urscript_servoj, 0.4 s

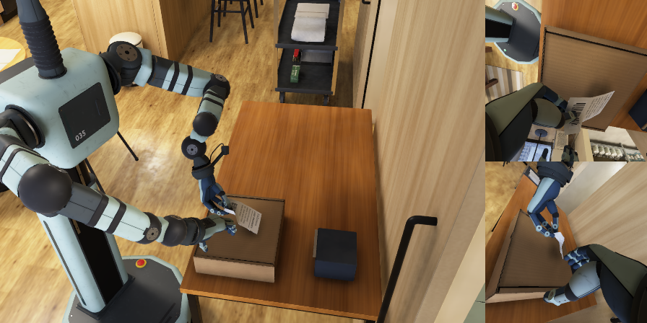R joints 106 19 33 94 -12 -9 -80, 506 -5 953, 4 20 -98, 29 94 20, 66, tips 12 0 105, 18 79 105, 3 79 105, -10 79 102. L joints 54 42 111 121 69 47 143, 472 113 940, 91 -19 -37, 40 14 91, 0, tips 12 -33 104, 16 -41 105, 3 -44 105, -11 -39 102. Torso joints 829. Base. Camera 977 -616 1869, -40 65 -65, 87 50 -4
servoj([1.8538, 0.3320, 0.5748, 1.6324, -0.2086, -0.1626, -1.4000]) # right
rq_move(45) # right
set_thumb([0.012, 0.000, 0.105]) # right
set_index([0.018, 0.079, 0.105]) # right
set_middle([0.003, 0.079, 0.105]) # right
set_ring([-0.010, 0.079, 0.102]) # right
servoj([0.9465, 0.7412, 1.9295, 2.1117, 1.1985, 0.8141, 2.4975]) # left
rq_move(255) # left
set_thumb([0.012, -0.033, 0.104]) # left
set_index([0.016, -0.041, 0.105]) # left
set_middle([0.003, -0.044, 0.105]) # left
set_ring([-0.011, -0.039, 0.102]) # left
set_torso([0.829])
set_base([0.000, 0.000, 0.0000])

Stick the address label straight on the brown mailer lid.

servoj([1.8622, 0.2220, 0.5993, 1.5336, -0.1150, -0.2327, -1.2981]) # right
rq_move(46) # right
set_index([0.018, 0.078, 0.105]) # right
servoj([0.9212, 0.7415, 1.9178, 2.0629, 1.1389, 0.7961, 2.4402]) # left
set_thumb([0.014, -0.045, 0.100]) # left
set_index([0.016, -0.033, 0.102]) # left
set_middle([0.003, -0.042, 0.105]) # left
set_ring([-0.010, -0.039, 0.102]) # left
set_base([0.000, 0.000, -0.0002])
